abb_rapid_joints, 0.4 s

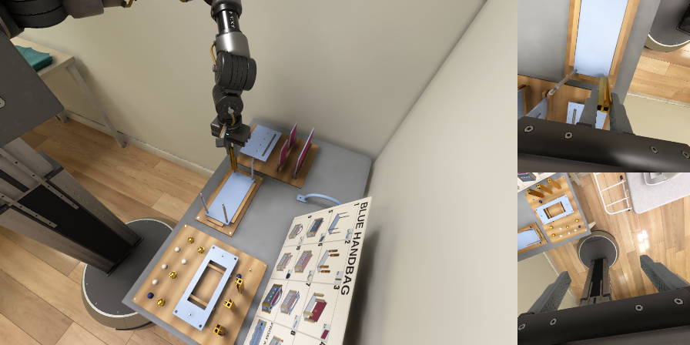R joints 136 27 -95 137 -68 40 -154, 337 -154 516, 0 0 -100, 0 -100 0, 110. L joints 82 69 -119 118 -57 -18 50, 347 444 134, 1 -1 -100, -99 -12 -1, 18. Torso joints 859. Camera 676 56 735, -29 50 -82, 85 53 2
T_ROB_R: MoveAbsJ [136.4,26.9,-95.0,136.7,-68.2,39.5,-154.1], vmax, fine, tool0;
T_ROB_R: g_MoveTo 110.0;
T_ROB_L: MoveAbsJ [82.4,69.4,-119.3,117.5,-57.4,-18.4,50.2], vmax, fine, tool0;
T_ROB_L: g_MoveTo 17.6;
Set_torso [859.4];

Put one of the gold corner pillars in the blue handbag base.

T_ROB_L: MoveAbsJ [78.5,68.1,-119.5,114.7,-53.3,-19.7,47.9], vmax, fine, tool0;
T_ROB_L: g_MoveTo 0.0;
